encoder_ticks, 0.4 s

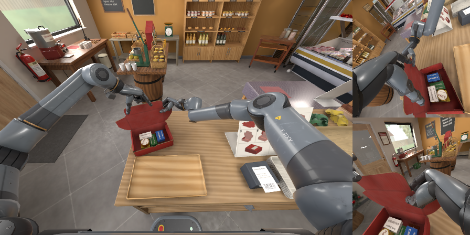R joints 83 30 -115 66 62 24 97, 680 95 1029, -21 80 -57, 93 34 13, 7, tips 17 33 123, 25 58 124, 6 55 125, -13 53 122. L joints 42 62 -28 90 -91 71 152, 579 186 1134, 0 0 -100, -60 80 0, 71, tips 17 13 122, 29 -105 124, 6 -44 75, -13 -40 66. Torso joints 766. Base. Head 0 46. Camera 131 0 1523, 70 0 -72, 0 -100 0
2994,2388,735,2802,2757,2325,3153,7,17,33,123,25,58,124,6,55,125,-13,53,122,2529,2755,1734,3075,1017,2858,3780,71,17,13,122,29,-105,124,6,-44,75,-13,-40,66,766,0,0,2048,2047,2570

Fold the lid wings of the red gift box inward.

2994,2387,735,2802,2757,2325,3153,1,17,34,124,24,51,125,6,52,124,-13,52,121,2529,2755,1734,3075,1017,2858,3780,70,17,13,122,29,-105,124,6,-44,75,-13,-40,66,766,0,0,2048,2048,2570
